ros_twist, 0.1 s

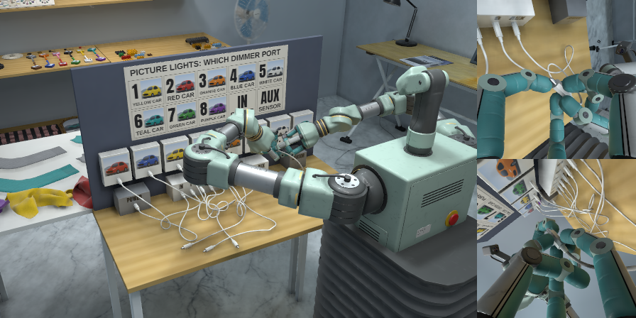R 539 59 188, 37 83 -41, -89 18 -43, 23, tips 0 28 102, 12 7 148, -13 8 148. L 547 71 176, 26 -66 -71, 26 -66 70, 14, tips 0 16 132, 13 -7 132, -13 -7 132. Base. Camera -650 927 924, 76 -46 -47, -51 -86 0

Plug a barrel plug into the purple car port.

right_twist: {linear: {x: 0.000, y: 0.000, z: 0.000}, angular: {x: 0.00, y: 0.00, z: 0.00}}
right_gripper: {position: 0.007}
right_thumb: {thumb_x: 0.000, thumb_y: 0.000, thumb_z: 0.000}
right_index: {index_x: -0.028, index_y: -0.022, index_z: -0.008}
right_middle: {middle_x: 0.010, middle_y: -0.010, middle_z: 0.007}
left_twist: {linear: {x: 0.000, y: 0.000, z: 0.000}, angular: {x: 0.00, y: 0.00, z: 0.00}}
left_gripper: {position: 0.011}
left_thumb: {thumb_x: 0.000, thumb_y: 0.000, thumb_z: 0.000}
left_index: {index_x: 0.000, index_y: 0.000, index_z: 0.000}
left_middle: {middle_x: 0.000, middle_y: 0.000, middle_z: 0.000}
cmd_vel: {linear: {x: 0.000, y: 0.000}, angular: {z: 0.00}}
